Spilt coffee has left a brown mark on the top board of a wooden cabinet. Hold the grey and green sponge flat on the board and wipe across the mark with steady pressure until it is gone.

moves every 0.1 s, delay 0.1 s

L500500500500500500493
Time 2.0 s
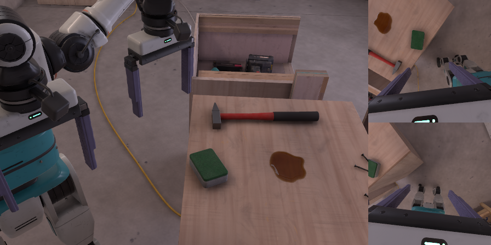C539 R448617351500600500424500435128e382561315 L490622417500600500424500435128e482566491

L507503497499502500500
L517508493498504499480
L529514487497507499500
L538520482496510498486
L540528481496511497500
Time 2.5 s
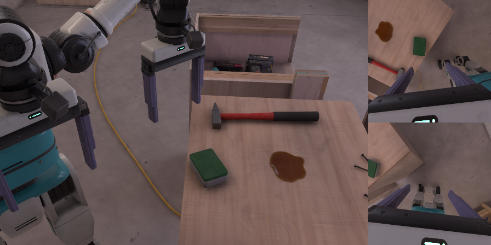C539 R448617351500600500424500435128e382561315 L499627413501600496419498441098e486568489

L537535482496511496496
L530538486495510496500
L521537491496509497500
L514531495497507497500
L509523497497505497500
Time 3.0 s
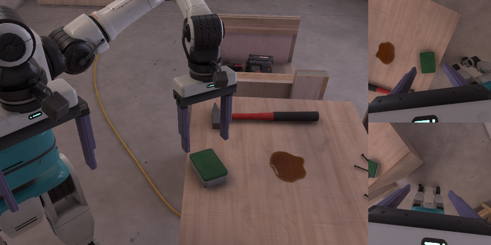C539 R448617351500600500424500435128e382561315 L515645406504599490410499457090e493576485

L504514499498503498500
hold
hold
L500502499500500500500
L501511500
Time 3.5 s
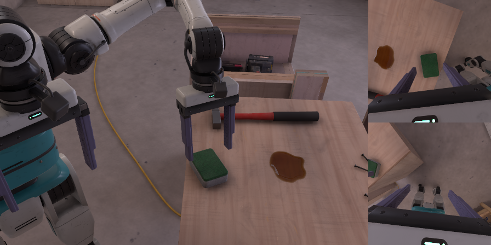C539 R448617351500600500424500435128e382561315 L517650405506599487408500461090e494580486

L501520500
L500525500500501500500
L500524500
L500519500
L500513500
